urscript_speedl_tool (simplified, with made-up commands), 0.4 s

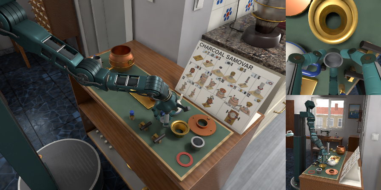R 100 717 626, 0 100 0, -87 0 -49, 36, tips 0 -26 152, 22 13 152, -23 13 152. Base. Camera 778, 0 67 74, 100 0 0

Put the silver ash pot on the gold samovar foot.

speedl(in_tool([-0.055, 0.033, -0.041, 0.02, 0.01, -0.18]), a=5)
rq_move(220)
set_thumb([0.000, 0.000, 0.000])
set_index([0.000, 0.000, 0.000])
set_middle([0.000, 0.000, 0.000])
set_base([0.000, 0.000, 0.000])
